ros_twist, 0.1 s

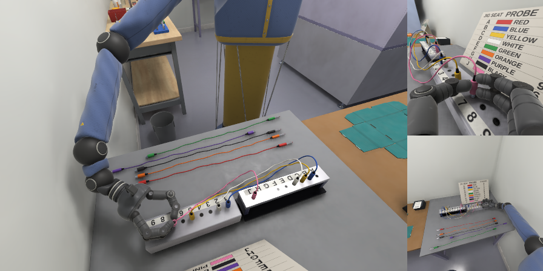R 1004 -189 90, 24 93 -28, 97 -24 3, 6, tips 0 -18 159, 15 10 161, -15 13 161. Base. Camera 1154 -40 652, -66 -17 -73, -19 98 -5

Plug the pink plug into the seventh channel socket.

twist: {linear: {x: 0.000, y: 0.000, z: 0.000}, angular: {x: 0.00, y: 0.02, z: -0.02}}
gripper: {position: 0.000}
thumb: {thumb_x: 0.000, thumb_y: 0.000, thumb_z: 0.000}
index: {index_x: 0.000, index_y: 0.000, index_z: 0.000}
middle: {middle_x: 0.000, middle_y: 0.000, middle_z: 0.000}
cmd_vel: {linear: {x: 0.000, y: 0.000}, angular: {z: 0.00}}
